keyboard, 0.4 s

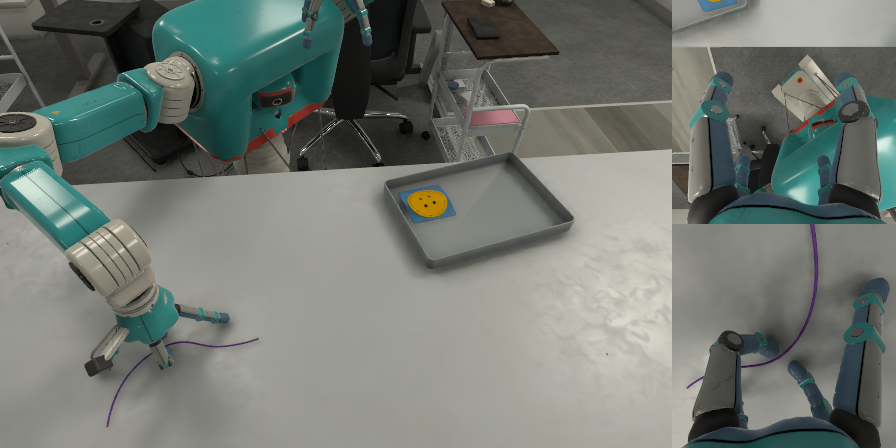R -265 618 324, 1 100 1, -43 0 90, 18, tips 0 -16 111, 92 0 112, 0 15 111, -92 0 112. L -6 359 812, 0 100 0, -65 0 -76, 126, tips 0 73 123, 73 0 123, 0 -73 123, -73 0 123. Camera 621, -1 74 68, 100 1 0

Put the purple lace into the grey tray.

R> f6 s1
